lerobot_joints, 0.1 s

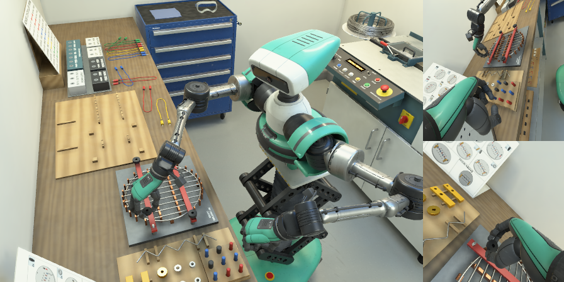R joints 105 -4 -92 60 65 -71 62, 616 140 91, 0 1 -100, 99 13 0, 22, tips 15 27 124, 24 62 125, 7 65 125, -10 43 56, -22 42 51. L joints 75 112 -54 112 129 -71 -46, 370 422 164, 1 0 -100, -68 73 -1, 5, tips 18 -32 106, 18 -61 108, 6 -44 74, -10 -41 66, -22 -39 59. Torso joints 214. Base. Camera 689 890 965, -28 -73 -63, -94 35 1
{"right_j1.pos": 105.3, "right_j2.pos": -3.9, "right_j3.pos": -92.4, "right_j4.pos": 60.3, "right_j5.pos": 64.6, "right_j6.pos": -70.8, "right_j7.pos": 62.0, "right_grip.pos": 22, "right_thumb_x.pos": 15.0, "right_thumb_y.pos": 27.0, "right_thumb_z.pos": 124.4, "right_index_x.pos": 24.3, "right_index_y.pos": 62.1, "right_index_z.pos": 125.3, "right_middle_x.pos": 6.7, "right_middle_y.pos": 65.0, "right_middle_z.pos": 125.0, "right_ring_x.pos": -9.9, "right_ring_y.pos": 42.7, "right_ring_z.pos": 56.0, "right_little_x.pos": -21.7, "right_little_y.pos": 41.7, "right_little_z.pos": 51.2, "left_j1.pos": 74.6, "left_j2.pos": 111.9, "left_j3.pos": -53.8, "left_j4.pos": 111.8, "left_j5.pos": 129.4, "left_j6.pos": -71.5, "left_j7.pos": -45.8, "left_grip.pos": 5, "left_thumb_x.pos": 17.8, "left_thumb_y.pos": -32.4, "left_thumb_z.pos": 106.0, "left_index_x.pos": 18.2, "left_index_y.pos": -61.4, "left_index_z.pos": 108.3, "left_middle_x.pos": 6.4, "left_middle_y.pos": -43.6, "left_middle_z.pos": 74.0, "left_ring_x.pos": -9.5, "left_ring_y.pos": -40.5, "left_ring_z.pos": 65.6, "left_little_x.pos": -21.5, "left_little_y.pos": -39.4, "left_little_z.pos": 59.2, "t1.pos": 214.2, "forward.pos": 0.0, "left.pos": 0.0, "turn_left.pos": 0.0}

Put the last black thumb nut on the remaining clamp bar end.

{"right_j1.pos": 104.4, "right_j2.pos": -6.4, "right_j3.pos": -92.1, "right_j4.pos": 58.8, "right_j5.pos": 63.0, "right_j6.pos": -70.9, "right_j7.pos": 62.7, "right_grip.pos": 7, "right_thumb_x.pos": 16.8, "right_thumb_y.pos": 39.0, "right_thumb_z.pos": 121.4, "right_index_x.pos": 23.2, "right_index_y.pos": 56.4, "right_index_z.pos": 123.5, "right_middle_x.pos": 6.4, "right_middle_y.pos": 59.7, "right_middle_z.pos": 123.1, "right_ring_x.pos": -10.4, "right_ring_y.pos": 42.2, "right_ring_z.pos": 56.6, "right_little_x.pos": -21.4, "right_little_y.pos": 41.7, "right_little_z.pos": 51.2, "left_j1.pos": 74.6, "left_j2.pos": 111.9, "left_j3.pos": -53.8, "left_j4.pos": 111.8, "left_j5.pos": 129.4, "left_j6.pos": -71.4, "left_j7.pos": -45.9, "left_grip.pos": 6, "left_thumb_x.pos": 17.9, "left_thumb_y.pos": -31.7, "left_thumb_z.pos": 106.5, "left_index_x.pos": 18.2, "left_index_y.pos": -60.6, "left_index_z.pos": 108.3, "left_middle_x.pos": 6.4, "left_middle_y.pos": -43.5, "left_middle_z.pos": 74.1, "left_ring_x.pos": -9.6, "left_ring_y.pos": -40.2, "left_ring_z.pos": 65.3, "left_little_x.pos": -21.1, "left_little_y.pos": -39.7, "left_little_z.pos": 58.4, "t1.pos": 214.2, "forward.pos": 0.1, "left.pos": 0.2, "turn_left.pos": 0.0}
